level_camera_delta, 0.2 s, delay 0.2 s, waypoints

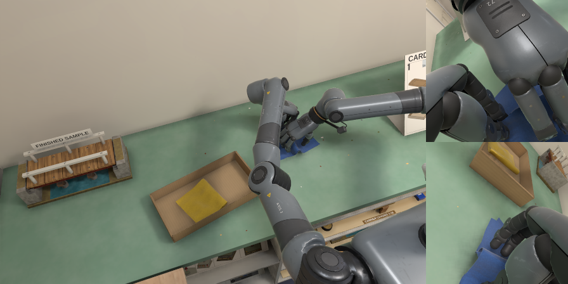R 235 993 781, -5 99 11, -96 -2 -28, 47, tips 17 14 124, 26 77 125, 6 78 125, -15 79 121. L 210 975 856, 1 100 -4, -96 0 -28, 0, tips 16 -35 125, 24 -50 125, 6 -52 126, -13 -48 121. Camera 1027, -5 77 63, 100 7 0

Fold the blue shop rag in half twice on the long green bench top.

R500511500500500500499t500500500i500500500m500499500r500500500 L500500500t503479493i499511496m500508496r500500500
